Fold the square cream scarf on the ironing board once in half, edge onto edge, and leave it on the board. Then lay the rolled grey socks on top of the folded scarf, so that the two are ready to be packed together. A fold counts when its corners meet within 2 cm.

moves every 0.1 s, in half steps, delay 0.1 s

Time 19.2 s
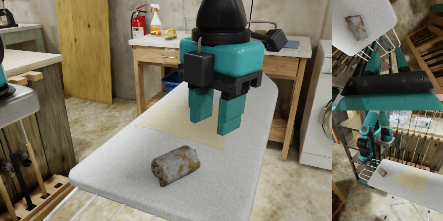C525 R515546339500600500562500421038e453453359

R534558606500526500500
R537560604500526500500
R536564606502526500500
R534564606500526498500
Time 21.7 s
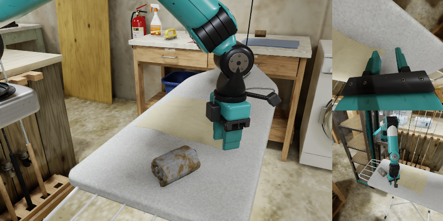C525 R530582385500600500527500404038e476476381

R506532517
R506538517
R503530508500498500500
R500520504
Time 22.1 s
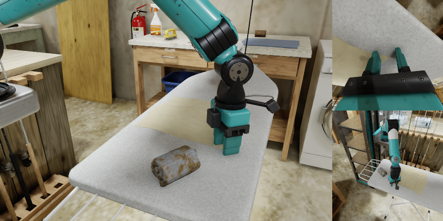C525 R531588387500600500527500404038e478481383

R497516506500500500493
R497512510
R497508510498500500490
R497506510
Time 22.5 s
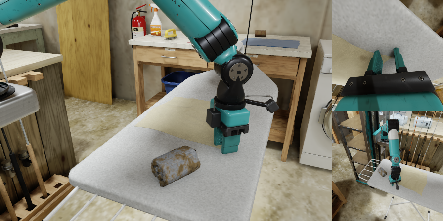C525 R531588389500600501527501404022e478481383

R497506508498500500490
R497504512498500500490
R497504510500500498495
R495504512500500498500
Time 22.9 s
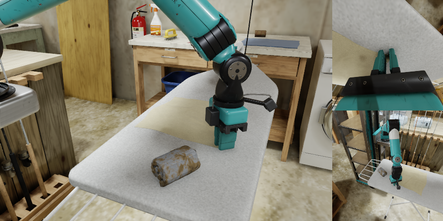C525 R531588390500600500527500404005e478480384

R495504508500500500495
R495506508
R498504504
hold
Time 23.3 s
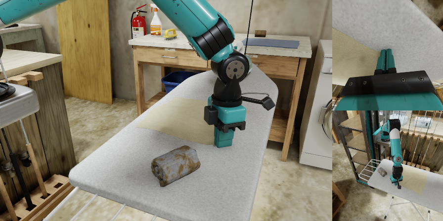C525 R530588391500600500527500404001e478480385

R498506502
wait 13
R498504502
R498494504500496500500
R493480505500488500500
R485456509500468500500
R475440512500450500500
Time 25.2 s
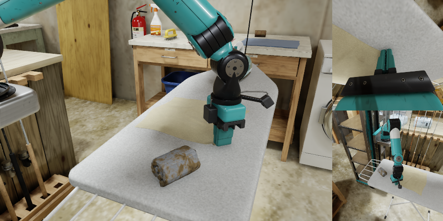C525 R529585392500600500533500406001e475476386

R462440521500440500500
R451446526500436500500
R441456531500434500500
R437464532500434500500
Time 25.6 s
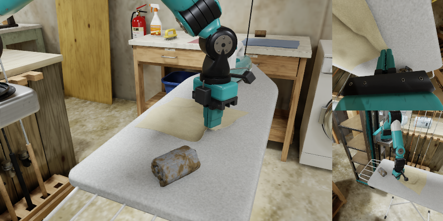C525 R521573397501600500570500428001e467465388

R433476534500434502500
R433484534500436502500
R432494536500436502500
R430500538500434500500
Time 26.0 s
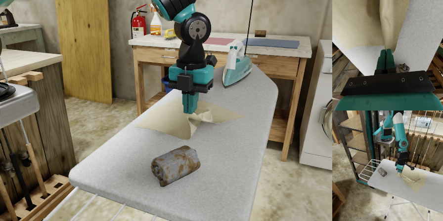C525 R507568404500600500595500468001e458457392

R432510536500436500500
R430516536500436500500
R435526534500438500500
R437534532500436500500
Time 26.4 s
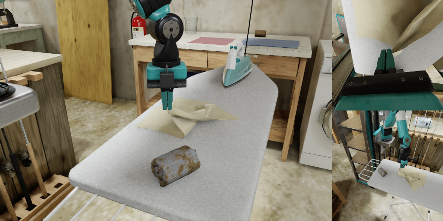C525 R493571411500600500599500515001e454455397

R445544529500436502500
R451552526500436502500
R464554519500440500500
R479550510500448500500
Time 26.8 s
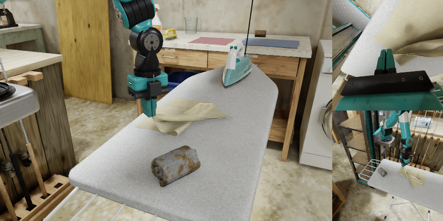C525 R482581417500600500582500557001e456459404

R489538505500466500500
R496528502500482500500
R498514500
hold
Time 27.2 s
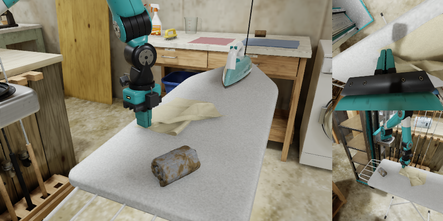C525 R480587418500600500568500574001e458463407

hold
hold
hold
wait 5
R494504495502500500510
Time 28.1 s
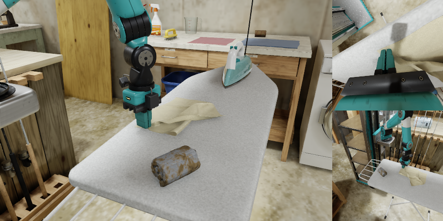C525 R480588418500600499568500574001e458463407

R489504489502500500527
R487504487
R491502489500500500510
R493488491
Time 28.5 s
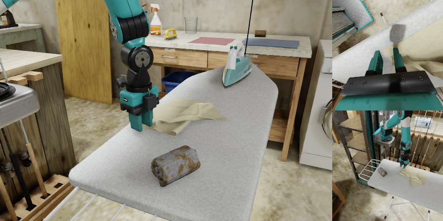C525 R477587416501600500567499574038e458462406

R502472498500504502500
R524450500500518502500
R552442505500536500500
R575452509500550500500
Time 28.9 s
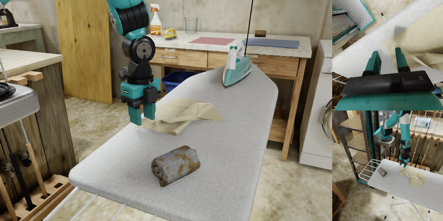C525 R482579416500600500576500565038e454457402

R591468510500560500500
R600484509500564500500
R598492509500564500500
R601498511500564500500
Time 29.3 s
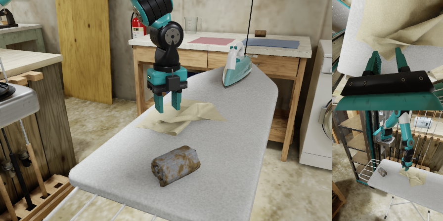C525 R502574418500600500597500526038e460461400

R599504511500564500500
R597508511500562500500
R597512511500564500500
R595518511500564498500
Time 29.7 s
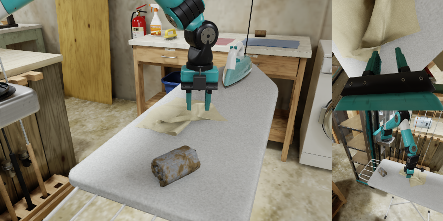C525 R520575420499600500599501486038e467469401

R593526511500562498500
R581532510500554500500
R562534506500542500500
R540532504500524498500
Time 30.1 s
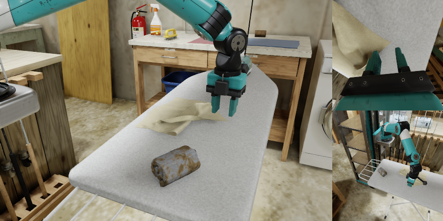C525 R539582422499600500583501444038e478488402

R520528502500510498500
R508516501
hold
hold
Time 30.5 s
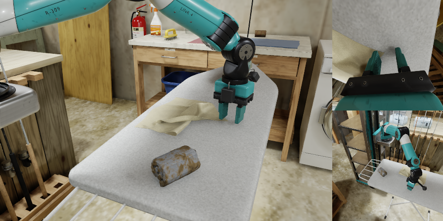C525 R542585422500600500580500441038e480493402

hold
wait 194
R498500502
R493496505500496500500
R487494511500492500500
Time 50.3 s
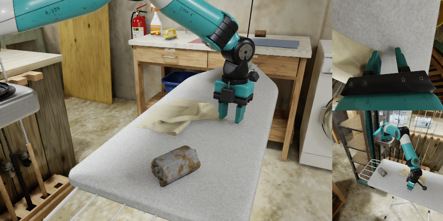C525 R541585423500600500581500441038e479492402

R487498513500492500500
R489506511
R493512505
R496516502
